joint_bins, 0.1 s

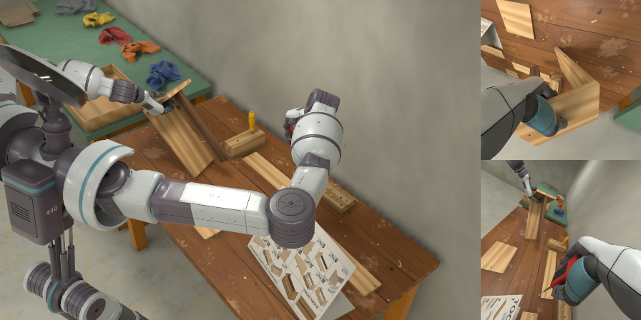R joints 118 81 -100 98 114 -65 -36, 623 -479 433, -1 -1 -100, 64 77 -1, 35, tips 20 30 153, 29 86 155, 5 86 154. L joints 106 55 -107 122 30 -49 -55, 735 176 347, 97 15 -17, 3 64 77, 8, tips 23 -48 153, 32 -76 154, 6 -76 154. Torso joints 540. Base. Camera -608 -969 1500, 65 38 -66, 49 -87 -1

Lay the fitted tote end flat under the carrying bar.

129 128 129 128 128 127 128 44 128 128 128 128 128 128 128 128 128 132 122 127 129 131 120 127 0 128 128 128 128 128 128 128 128 128 127 128 128 128
